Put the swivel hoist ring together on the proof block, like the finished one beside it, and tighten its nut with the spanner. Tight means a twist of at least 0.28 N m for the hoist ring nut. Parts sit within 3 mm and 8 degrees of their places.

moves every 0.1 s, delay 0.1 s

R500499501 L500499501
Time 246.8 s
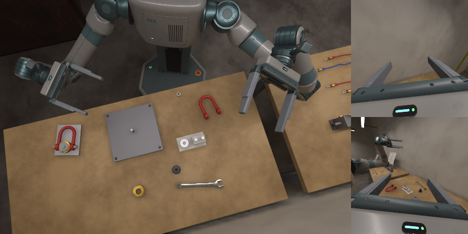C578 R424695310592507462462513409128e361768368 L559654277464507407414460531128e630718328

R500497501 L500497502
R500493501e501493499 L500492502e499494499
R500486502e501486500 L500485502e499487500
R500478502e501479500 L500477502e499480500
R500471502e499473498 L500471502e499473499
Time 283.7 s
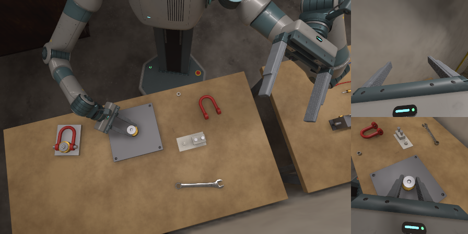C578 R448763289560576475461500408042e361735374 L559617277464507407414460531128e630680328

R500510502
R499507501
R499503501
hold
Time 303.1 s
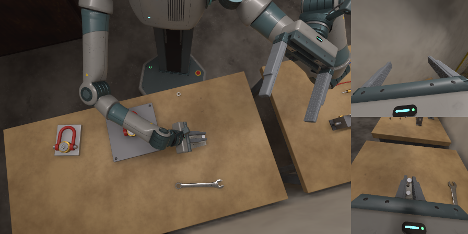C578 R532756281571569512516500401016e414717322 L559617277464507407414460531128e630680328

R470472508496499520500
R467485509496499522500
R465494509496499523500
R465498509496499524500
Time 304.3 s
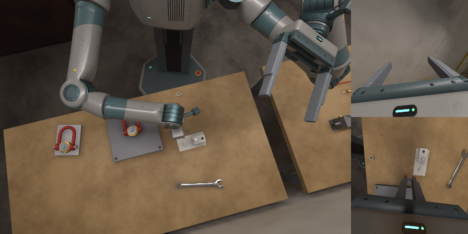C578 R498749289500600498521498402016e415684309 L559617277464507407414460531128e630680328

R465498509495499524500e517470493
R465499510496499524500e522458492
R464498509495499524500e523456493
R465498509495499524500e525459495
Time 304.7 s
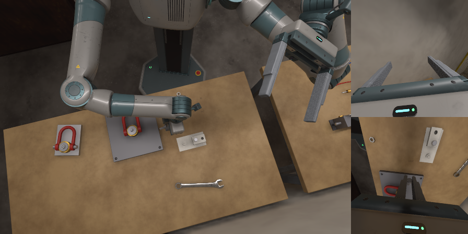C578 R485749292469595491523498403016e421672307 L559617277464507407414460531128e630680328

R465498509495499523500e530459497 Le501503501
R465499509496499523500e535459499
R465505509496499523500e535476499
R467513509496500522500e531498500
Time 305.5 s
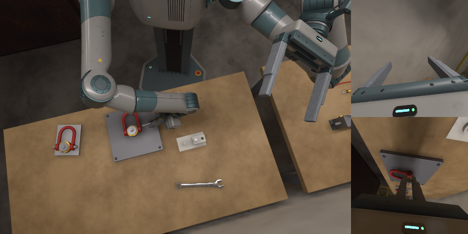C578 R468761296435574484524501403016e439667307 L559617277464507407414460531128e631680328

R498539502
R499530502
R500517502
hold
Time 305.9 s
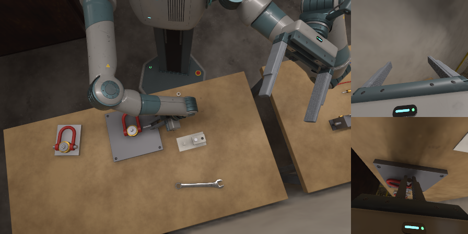C578 R468773296435574483525500403016e441675307 L559617277464507407414460531128e631680328

hold
hold
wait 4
R496500499
R493500498
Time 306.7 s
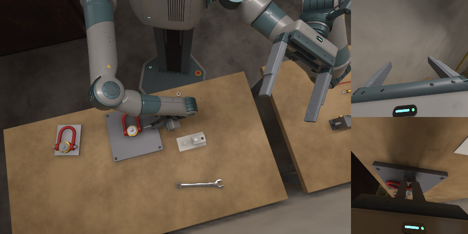C578 R468773296435574483525500403016e441676307 L559617277464507407414460531128e631680328

R491500498500501500500
R491499499
R490499499
R489499499
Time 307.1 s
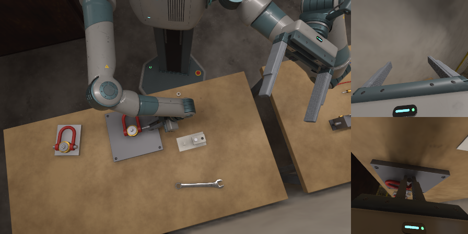C578 R465773295435574484524500403016e439675307 L559617277464507407414460531128e631680328

R489499498
R489499498
R490499499
R491499499
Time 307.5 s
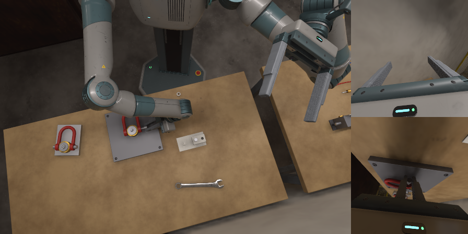C578 R462773294435574484524500403016e435675307 L559617277464507407414460531128e631680328

R492499499
R493499500
R493499500
R493499500
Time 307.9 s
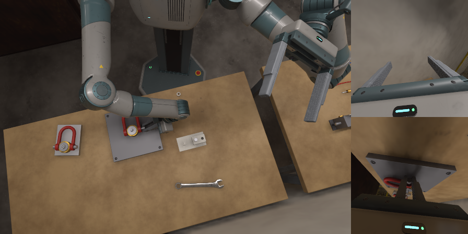C578 R459773294435574484524500403016e434674307 L559617277464507407414460531128e631680328

R495499500
hold
hold
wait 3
R499499501499500500513
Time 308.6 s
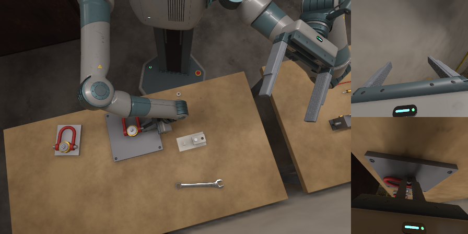C578 R458773293435574484524500403016e433674307 L559617277464507407414460531128e631680328

hold
hold
hold
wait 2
R504492502
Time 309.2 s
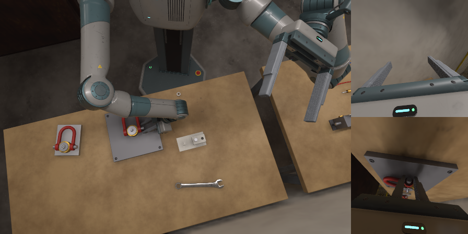C578 R458773293435574483524500403029e433674307 L559617277464507407414460531128e631680328

R509482503
R510464503500500499500
R510451502500501497500
R514454499499504491500
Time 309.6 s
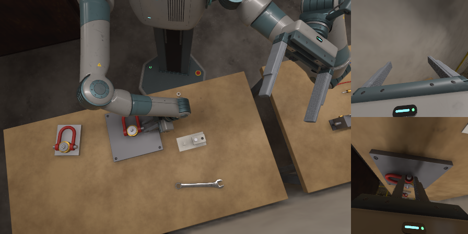C578 R462761294436575484524499403029e433667306 L559617277464507407414460531128e631680328

R520466497498506485497
R526481495497508480500
R529491493496509478500
R530497493496509477500
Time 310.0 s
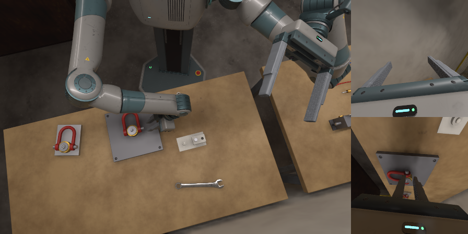C578 R470755292451586486515492401026e426661306 L559617277464507407414460531128e631680328

R530499493497509477500
R530499493497508477500
R530499493496509477500
R530499493496508477500
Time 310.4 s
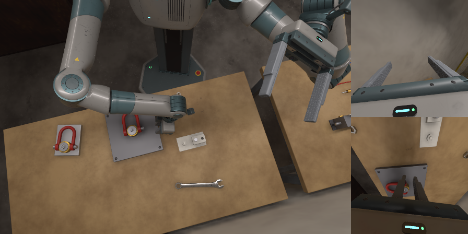C578 R480755289473595486502486401026e418663307 L559617277464507407414460531128e631680329

R531499493496509477500
R531499493496509477500
R531499493496509477500
R531499493497508477500
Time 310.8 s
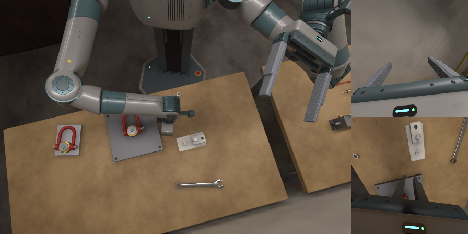C578 R491755287498599484488483402026e410668308 L559617277464507407414460531128e631680329

R531499492497508477500
R531499492496508477500
R531499493496509477500
R530499493496509477500e484527508
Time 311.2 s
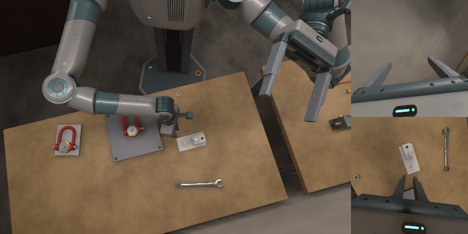C578 R502755284521595479474485405026e404676310 L559617277464507407414460531128e631680329

R530499493496509477500
R530498493496508477500
R531498493496508477500
R530499493496508477500
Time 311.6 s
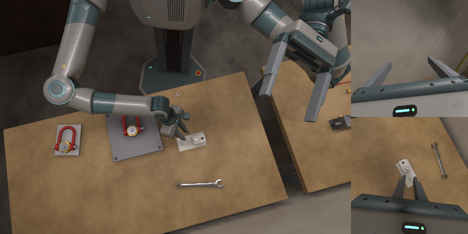C578 R514755281545584471460491409026e400687313 L559617277464507407414460531128e631680329

R529501493496509477500
R527508493496508478500
R524516494496507481500
R516521496497505486500
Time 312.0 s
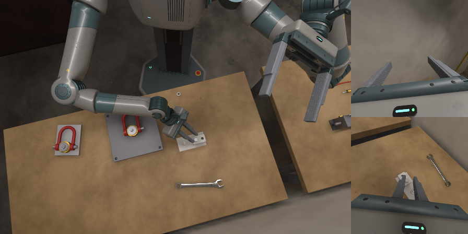C578 R522757278560572465451498413026e398703319 L559617277464507407414460531128e631680329

R508522499498503492500
R502515500
R500507501
hold
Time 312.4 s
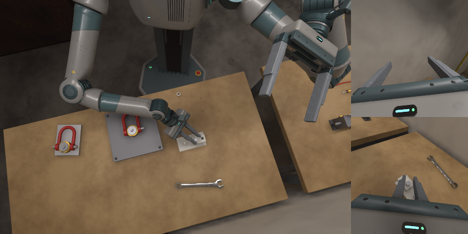C578 R524763278564567462449500414026e399712323 L559617277464507407414460531128e631680329

hold
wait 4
R500504501e501499499
R500509501
R500513501
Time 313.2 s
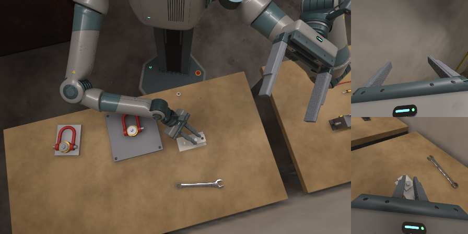C578 R524764278564567462449500414026e399712323 L559617277464507407414460531128e631680329

R500515502
R499513502
R499511502
hold
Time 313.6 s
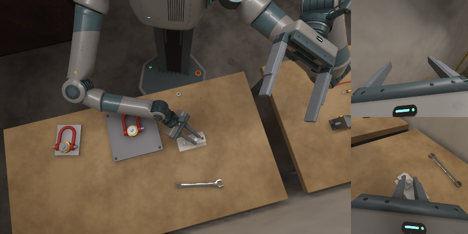C578 R524769278564567462449500414026e400715325 L559617277464507407414460531128e631680329

hold
R500500501
R500499501500500500474
hold
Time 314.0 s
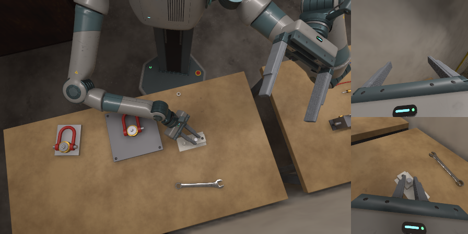C578 R525770278564567462449500414026e400716325 L559617277464507407414460531128e631680329

R499499501
hold
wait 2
R499490501
R499478501
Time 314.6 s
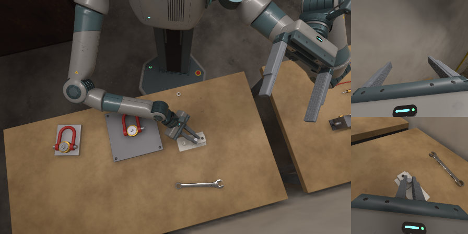C578 R524770278564567462449500414016e400716325 L559617277464507407414460531128e631680329

R498460501500501499500e496477489
R496448502502502499500
R487447502506506499500
R478456502511510498500
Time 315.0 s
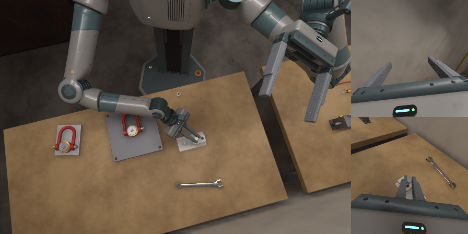C578 R523755278563567462446502416016e397707321 L559617277464507407414460531128e631680329

R470472503515514498500
R467485503517515497500e481488503
R466494503518516497500e480491505
R466498503518516497500
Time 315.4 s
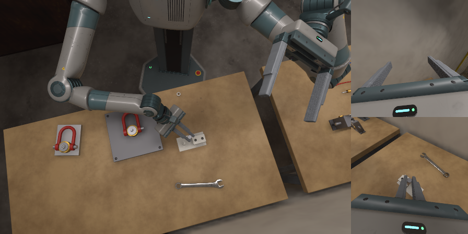C578 R513749278559573465433519428016e391703322 L559617277464507407414460531128e631680329

R466499503517516498500
R466499503517516498500
R467499504517516498500
R467499504518517497500
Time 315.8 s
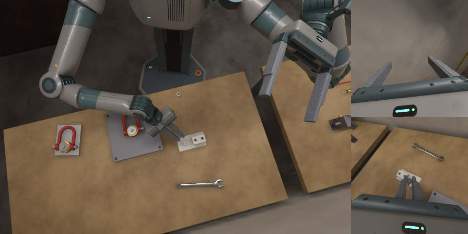C578 R502748279555578469422534447016e384702325 L559617277464507407414460531128e631680329

R466499504518517497500
R466500504518516497500
R466500504517516498500
R466500504517516498500e482494509
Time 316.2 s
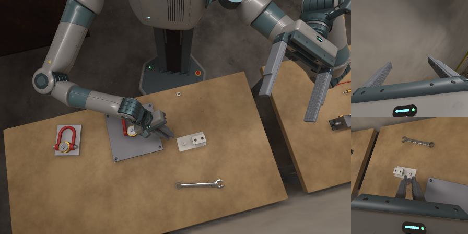C578 R489749280551582477415546475016e377702329 L559617277464507407414460531128e631680329

R467499504517516498500
R466499503518516497500
R466499504518516497500
R466499504518517497500
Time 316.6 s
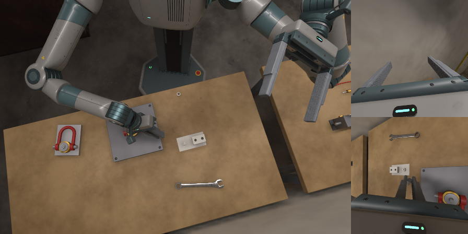C578 R479749280550585483414551498016e371700332 L559617277464507407414460531128e631680329

R467499504517517498500
R467499504517516498500
R466499504517516497500
R466499504518516497500
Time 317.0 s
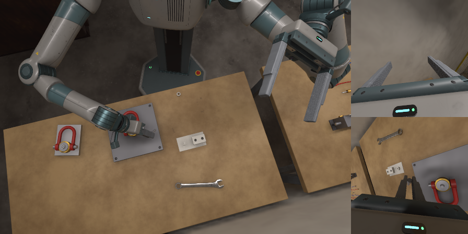C578 R468749281550586491418551525016e365699337 L559617277464507407414460531128e631680329

R466499504518516497500
R467499504518516497500
R466499504517516498500
R467499504517516498500
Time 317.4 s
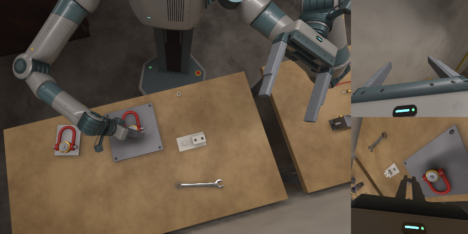C578 R457749282552585499427545550016e360698341 L559617277464507407414460531128e631680329

R467499503517516498500
R467499503518516497500
R467499503518516497500
R466499504518516497500
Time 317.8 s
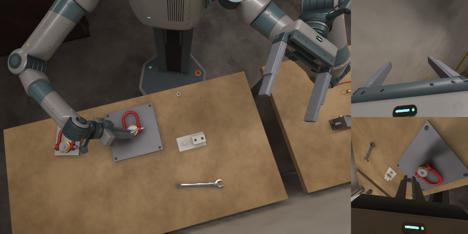C578 R446749283555583507439535572016e355697345 L559617277464507407414460531128e631680329

R467499504517517498500
R467499504517517498500
R468499503517516498500
R467500503518516497500
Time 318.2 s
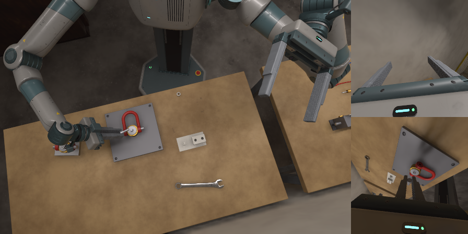C578 R435749284559580512456520588016e351696349 L559617277464507407414460531128e631680329

R468506503517516497500
R469515503516515498500
R476529502512512499500
R485541502508507499500
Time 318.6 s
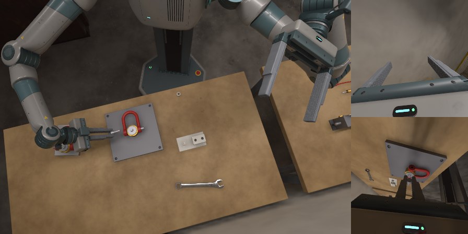C578 R424753284564575516472503596016e349698353 L559617277464507407414460531128e631680329

R493548502
R498547501
R499540501500501501500
R500530501
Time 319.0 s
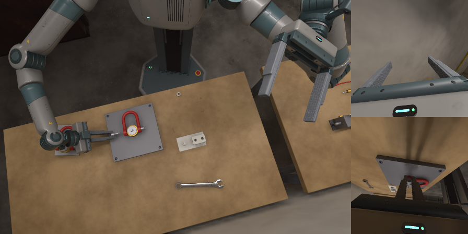C578 R423769284565574517475500597016e353705353 L559617276464507407414460531128e631680329

R500517501
hold
hold
hold
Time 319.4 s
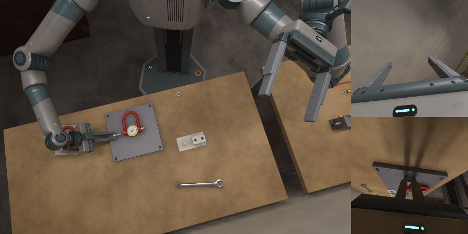C578 R423773284564575516476500597016e353706353 L559617277464507407414460531128e631680329

hold
hold
R500499501
R500499501500500499500
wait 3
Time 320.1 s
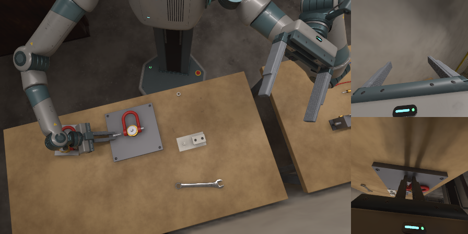C578 R423774284565574517475500597016e354707353 L559617277464507407414460531128e631680329

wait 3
R504499502
R507499503
R508499504
R508499504
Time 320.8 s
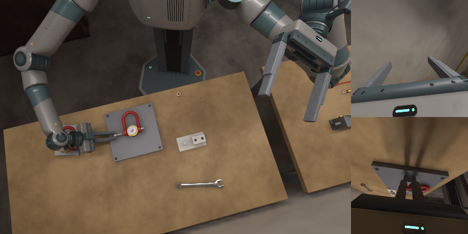C578 R424774285565574517475500597016e354707353 L559617277464507407414460531128e631680329

R509499503
R509499503
R510499503
R510499504
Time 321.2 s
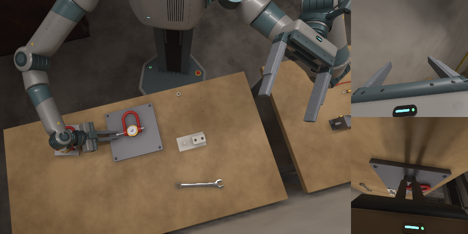C578 R427774285565574517475500597016e354707353 L559617277464507407414460531128e631680329

R510499503
R508499503
R507499503
R507499503
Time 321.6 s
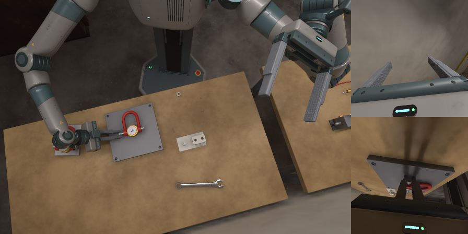C578 R430774286565574517475500597016e354708353 L559617277464507407414460531128e631680329

R507499503
R506499503
R504499502
hold
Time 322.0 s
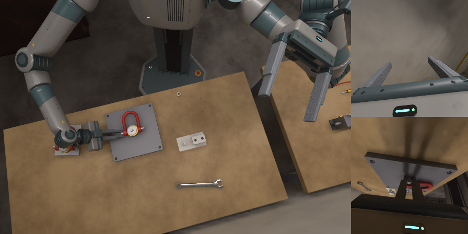C578 R432774287565574517476500597016e355708353 L559617277464507407414460531128e631680329

hold
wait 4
R500499501500500500513
hold
hold
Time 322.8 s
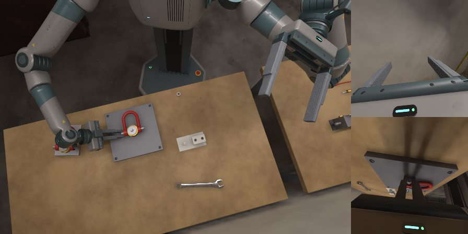C578 R433774287565574517475500597029e355708352 L559617277464507407414460531128e631680329

hold
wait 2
R495492500
R490482499
R491464499499499500500e491479498
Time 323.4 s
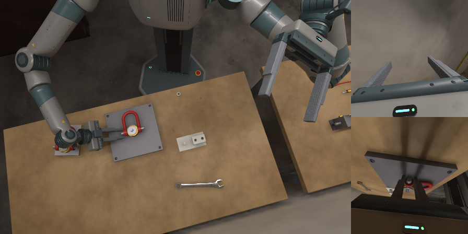C578 R431770286565574517476500597029e354707353 L559617277464507407414460531128e631680329

R496451501499497499500e491475496
R504453506497491499500e497481492
R512464511495484498510e503489490
R517479514493480497500e509497487
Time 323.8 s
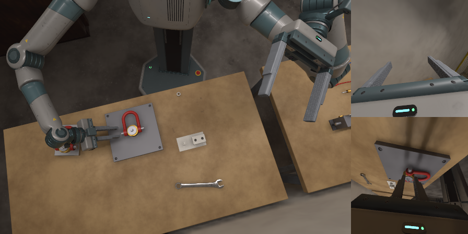C578 R432757287564574520467503594039e352700351 L558617277464507407414460531128e631680329

R519490515492478496500e512501486
R519496515492477496500
R518498515492477496500
R518499515492477496500
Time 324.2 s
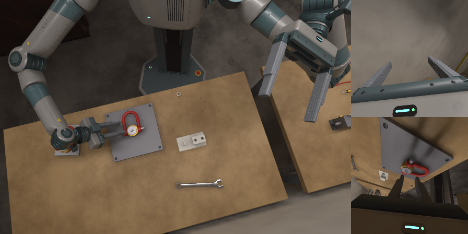C578 R438755292561574529444514582039e355701347 L559617277464507407414460531128e631680329

R518499515492478496500
R518499515492478497500
R518499515492478497500
R517500515492478497500
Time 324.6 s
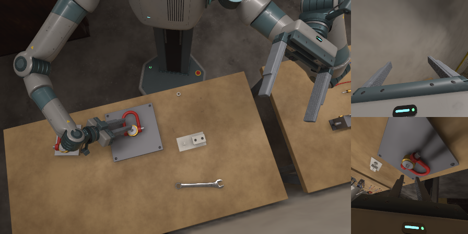C578 R444755297555574538426523563039e360702343 L559617277464507407414460531128e631680329

R517500514492478496500
R517500514492477496500
R518499514492477496500
R517500515492477497500
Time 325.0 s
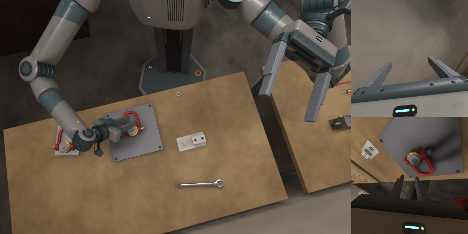C578 R450755301548576544413532539039e365703339 L559617277464507407414460531128e631680329

R517500515492478497500
R516500515492478497500
R516500514492478496500
R516500513492478496500
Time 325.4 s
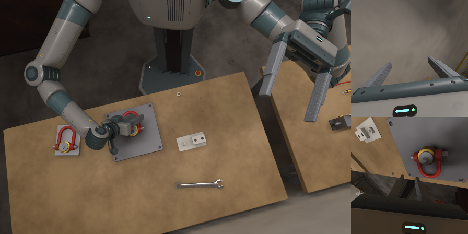C578 R456755306538579548408537512039e370703335 L559617277464507407414460531128e631680329

R516500514492478496500
R517499514492478496500
R517500514492477497500
R516500514492477497500
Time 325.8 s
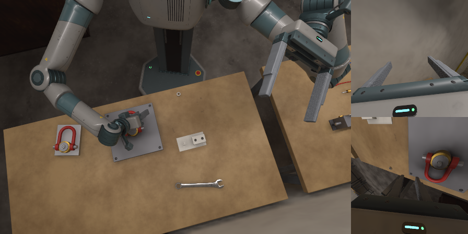C578 R462755310529582550410541484039e376704331 L559617277464507407414460531128e631680329

R516500514492478497500
R516500514492478496500
R516500514492478496500
R516500514492478496500
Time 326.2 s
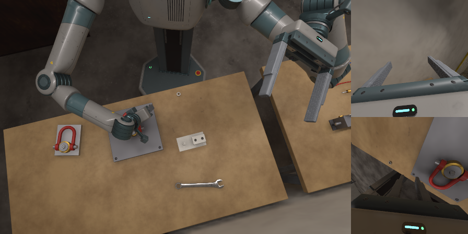C578 R467756315519586548420542458039e382704327 L559617277464507407414460531128e631680329

R516500514492478496500
R516500514492478496500
R516500513492477497500
R516500514492477497500
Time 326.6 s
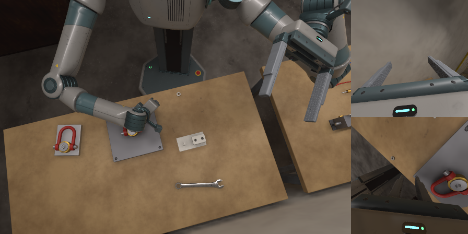C578 R473756319511589544436540435039e388704324 L559617277464507407414460531128e631680329

R516500513492478497500
R516500514492478496500
R516500514492478496500
R517499514492478496500e518486487
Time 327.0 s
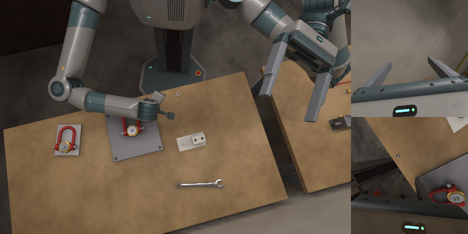C578 R479756323504593537457535417039e395703321 L559617277464507407414460531128e631680329

R517499514492478496500e518482486
R517499513492477496500e519484487
R517500514492477496500
R517500514492478496500
